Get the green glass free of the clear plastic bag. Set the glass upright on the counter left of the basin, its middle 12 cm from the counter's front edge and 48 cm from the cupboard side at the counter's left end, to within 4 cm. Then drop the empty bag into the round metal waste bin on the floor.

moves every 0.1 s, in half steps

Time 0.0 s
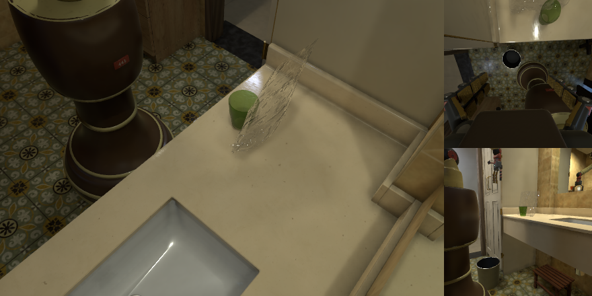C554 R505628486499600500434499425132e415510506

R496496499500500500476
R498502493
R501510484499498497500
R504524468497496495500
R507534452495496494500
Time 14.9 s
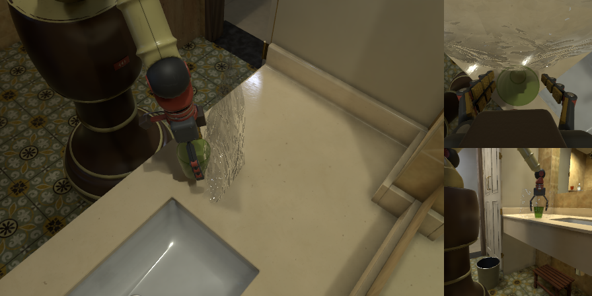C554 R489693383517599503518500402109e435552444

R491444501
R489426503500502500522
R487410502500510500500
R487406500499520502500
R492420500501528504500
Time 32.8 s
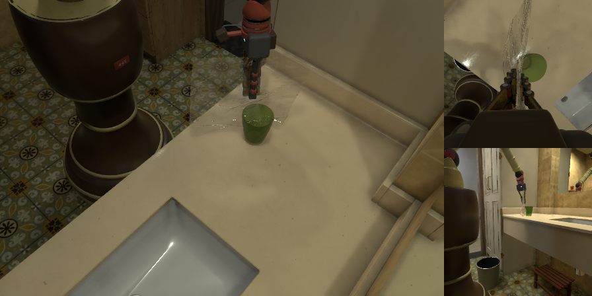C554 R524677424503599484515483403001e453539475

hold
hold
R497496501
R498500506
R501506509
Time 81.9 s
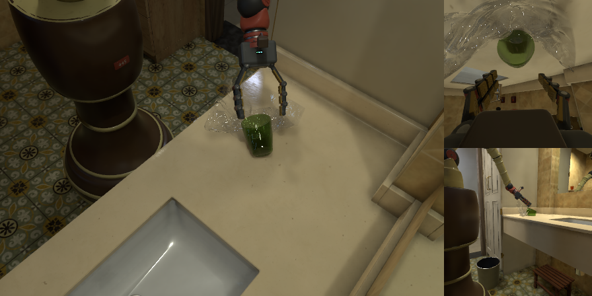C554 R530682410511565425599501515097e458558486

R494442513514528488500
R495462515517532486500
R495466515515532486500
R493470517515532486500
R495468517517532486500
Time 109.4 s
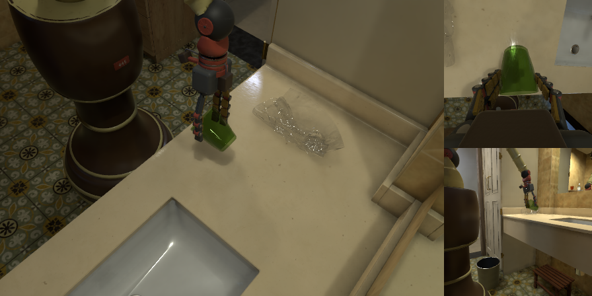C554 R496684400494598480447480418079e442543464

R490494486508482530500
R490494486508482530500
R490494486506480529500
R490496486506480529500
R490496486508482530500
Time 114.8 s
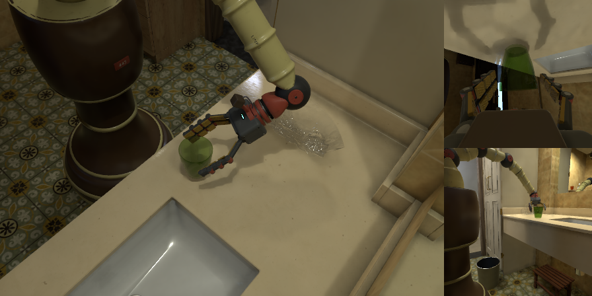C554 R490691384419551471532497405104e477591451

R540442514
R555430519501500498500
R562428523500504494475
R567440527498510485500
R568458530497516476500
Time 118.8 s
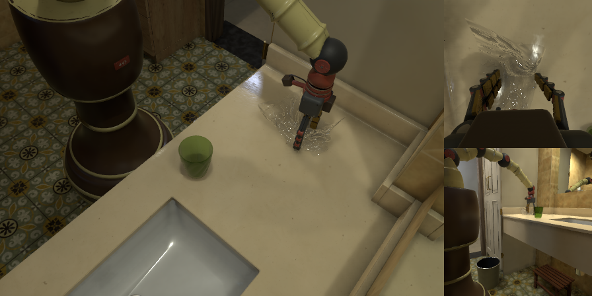C554 R563707413500600500452500413085e481589459

R494512500500500500490
R494512500500500500490
R493510502499500502490
hold
R495512503497500501490
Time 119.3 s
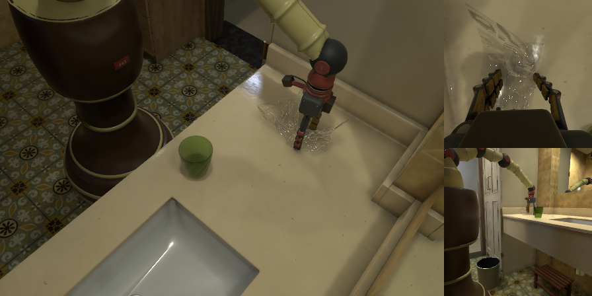C554 R563707413500600501451501413077e482589459

R493514502498500499490
R493512502500500500490
R493514502499500502490
hold
R493514502500498500490
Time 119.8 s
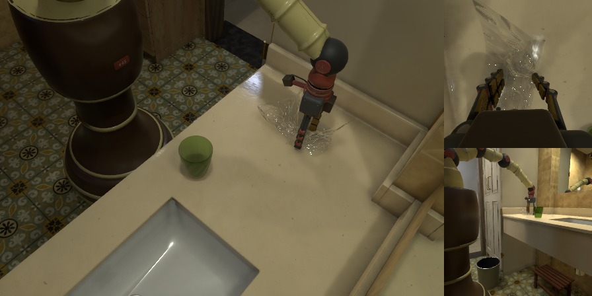C554 R563707413500600500451501413069e482590459

R491516501500498500490
R491516501500500500490
R492516504499500502490
R492516504499500502490
R492518504500500500490
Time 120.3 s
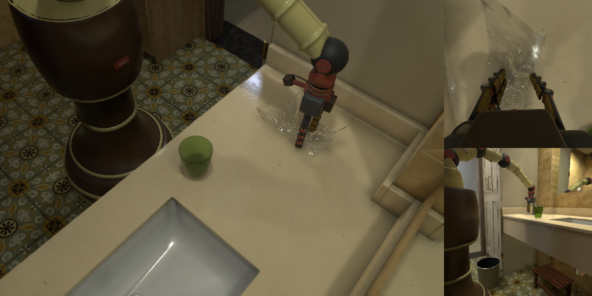C554 R564706413500600500451500413058e482590459

R491518503500500500490
R491518503500498500490
R491518503500498500490
R491520503499500502490
R491520503499500502490
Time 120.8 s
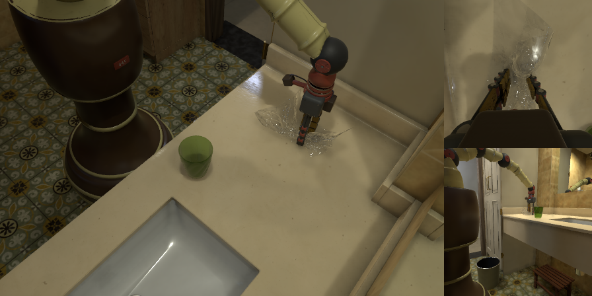C554 R564706413500600500451500413038e482589459

R491520503500500500490
R491520503500500500490
R489520503499500502490
R491518503499500502490
R491518503500500500490
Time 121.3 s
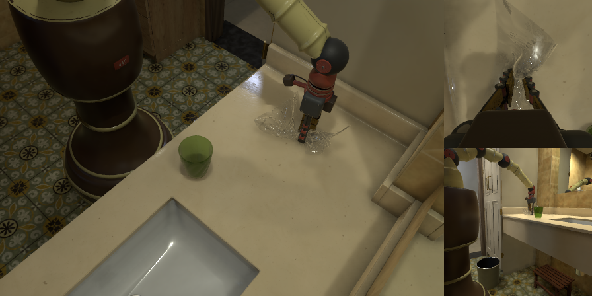C554 R564706413500600500451500413019e482590459

R491518503500500500490
R489516503497498501492
R489516503497498501494
R491516501500500500495
hold
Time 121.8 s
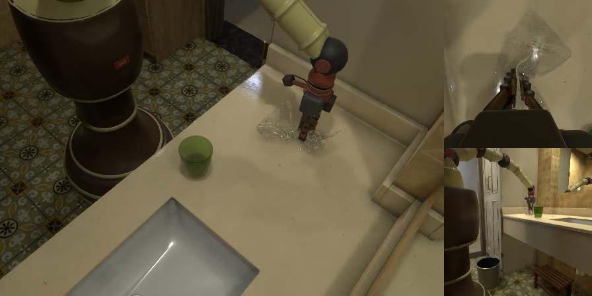C554 R564707413501600500451501413005e482589459

hold
R491514501
hold
R491514501499500502490
hold
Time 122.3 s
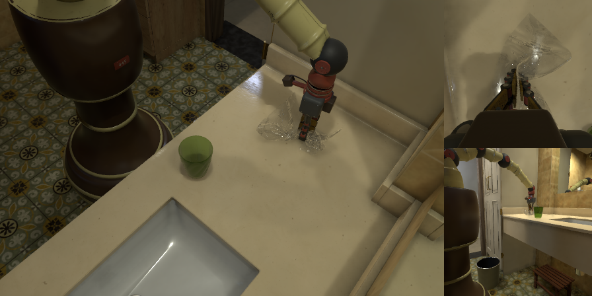C554 R564707413500600501451501413003e482589459

hold
hold
hold
R494490500
R494466500
R490438505
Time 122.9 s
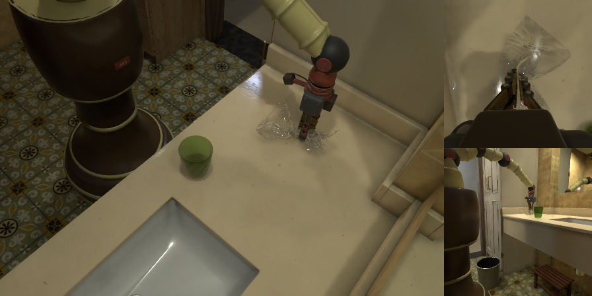C554 R563704413500600500451500413002e481587459

R478420516
R455424536
R435440553
R423464566
R417484571
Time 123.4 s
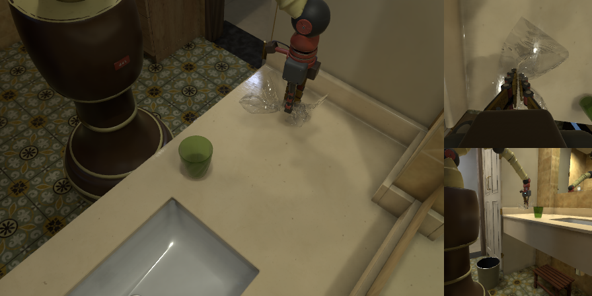C554 R549689425501600500451500413002e471564466

R414498574
R414498574
R412496573
R412496573
R414498574
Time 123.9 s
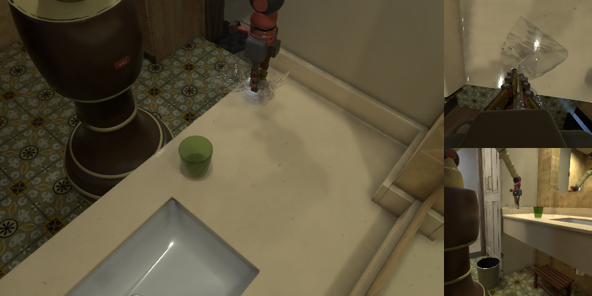C554 R526689445501600500451500413002e459548477

R415498572
R413498571499500502500
R413496571
R414496574
R414498574
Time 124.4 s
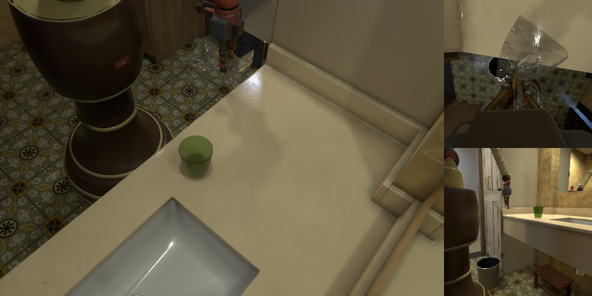C554 R504689464501600499451499413002e446537488

R416504574
R419512573
R425528573
R432546571
R449566564
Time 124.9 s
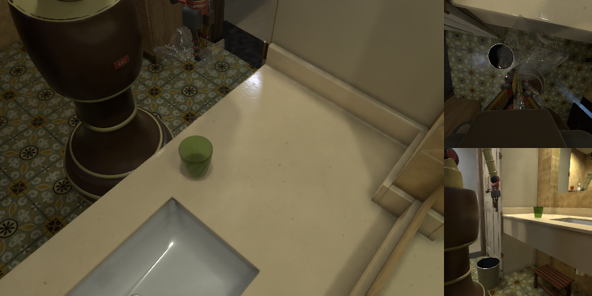C554 R484697483500600499451499413002e439534496

R464584554
R483596541
R496602532
R505604525
R511606520
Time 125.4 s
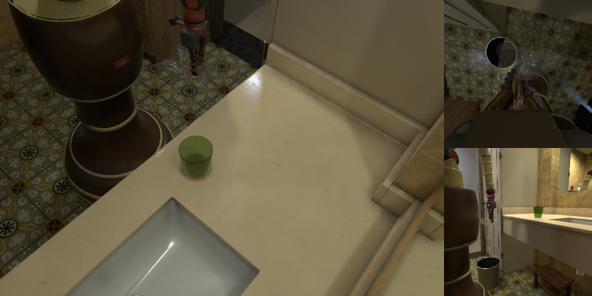C554 R482724493499600499451499413002e455552498

R515606519
R515606519
R515604519
R515604519
R515606519
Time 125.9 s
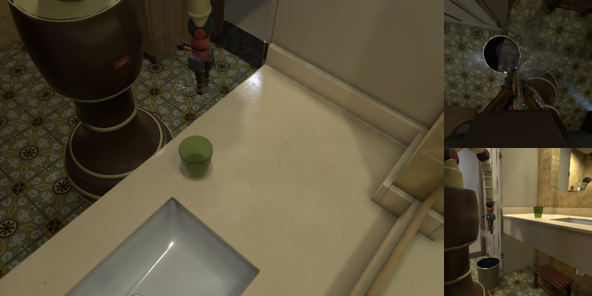C554 R487753498499600499451499413002e469578500

R517606520
R517604520
R519602520
R520602523
R519604525
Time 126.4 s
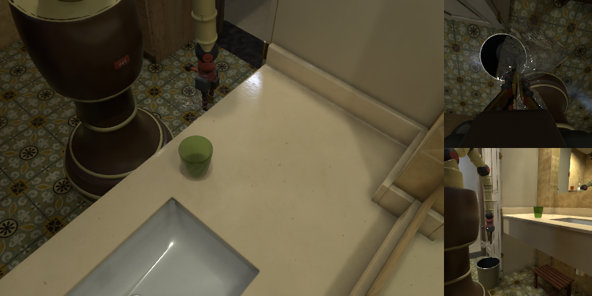C554 R492782504499600499451498413002e475607505

R522604524
R524602524
R523600526
R523600528
R525600529
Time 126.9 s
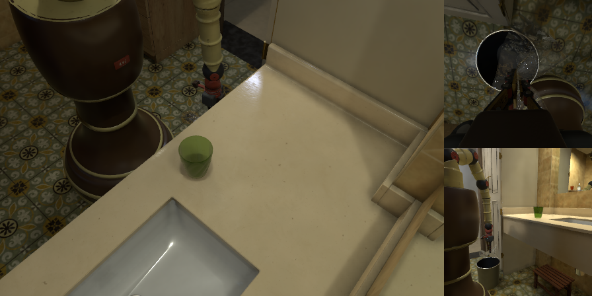C554 R498810511499600499451498413002e478635511

R523598526
R522586524
R519570520
R514548515
R510530509
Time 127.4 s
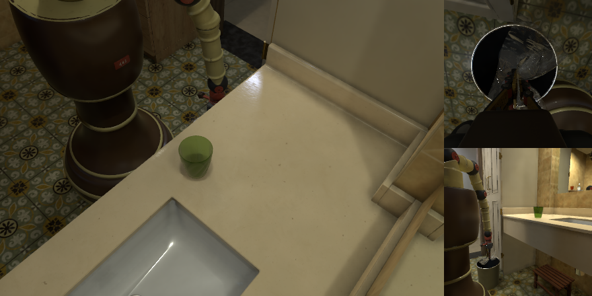C554 R502830516499600499451499413002e475659515

R505512504
hold
hold
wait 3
R500496500
R502496501
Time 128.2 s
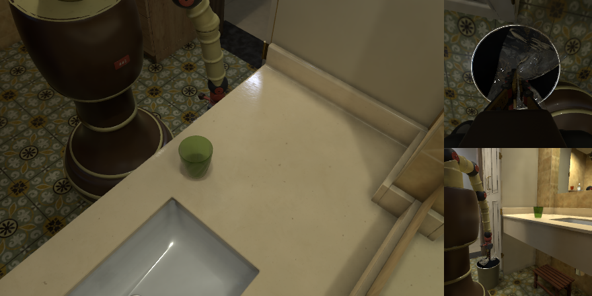C554 R503831517500600499451499413002e475661515

hold
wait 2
R498498499
R498506499e497516497
R498518499e497528497
R498530499e496538499
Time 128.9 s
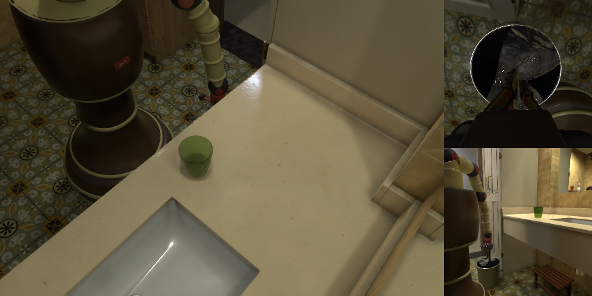C554 R503833517500600499451499413002e475663515

R500538500e496548499
R500546500e496556499
R498546499e498554499
R498542499e499550497
R500538500e501546498
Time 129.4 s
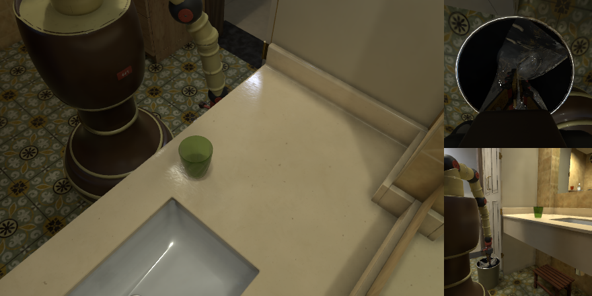C554 R503846517500600499451499413002e474676515

R500538500e500548500
R497536501e500544500
R497534501e500542500
R500534500e499542497
R500534500e499542497
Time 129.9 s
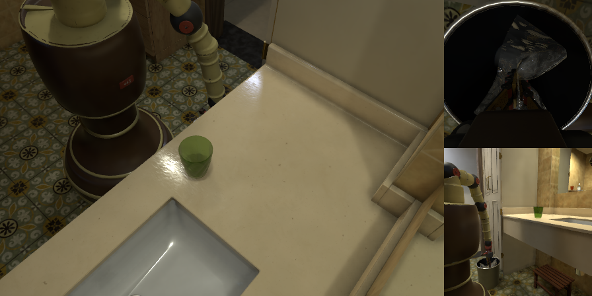C554 R503856517500600499451499413002e474687515

R498532499e499542497
R498530499e501538498
R500530500e501538498
R500530500e501540498
R500528500e500536500
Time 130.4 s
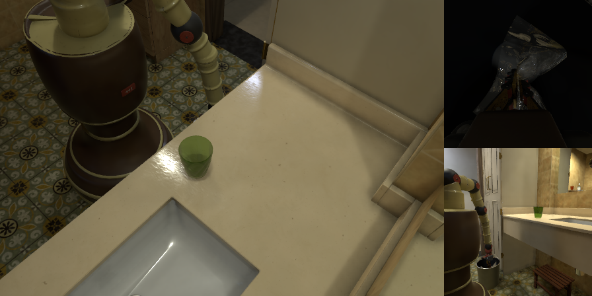C554 R503865517500600499451499413002e474696515

R500528500e498536499
R500528500e498536499
R498528499e499536497
R500526500e501534498
R500526500e500534500
